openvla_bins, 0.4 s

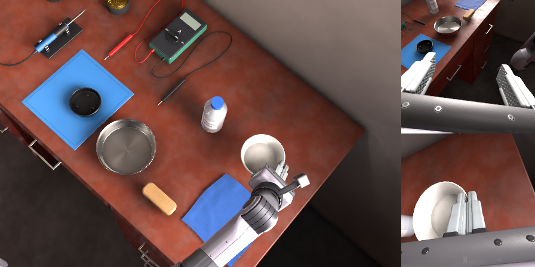R 194 85 1205, 34 -40 85, 70 72 5, 4. L -602 -7 1004, 84 30 45, -27 95 -13, 94. Camera 1238, 7 -34 -94

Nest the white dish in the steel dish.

126 127 126 128 128 128 1 128 128 128 128 128 128 255
